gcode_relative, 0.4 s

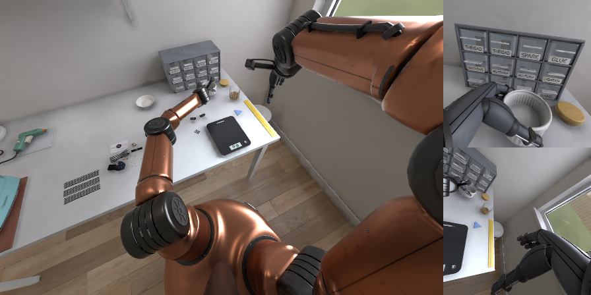R 500 11 330, 0 0 -100, 100 0 0, 81, tips 13 -10 103, 18 89 104, 3 90 105, -11 90 102. L 774 376 62, 79 -25 -56, -31 -95 -1, 81, tips 12 10 103, 17 -88 104, 3 -85 105, -10 -83 102. Camera 45 24 652, 50 18 -85, 34 -94 0

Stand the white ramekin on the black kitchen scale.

T2 G91 G1 X-8.6 Y-5.8 Z11.8 A-0.4 B-0.4 C-0.8 S69.2
